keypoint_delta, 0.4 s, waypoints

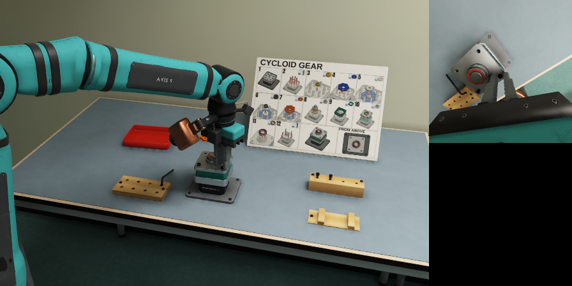R 17 632 1012, 0 100 0, 77 0 -64, 15. Camera 749, 0 49 87, 100 1 0

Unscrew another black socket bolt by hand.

R500508501504499496497499502
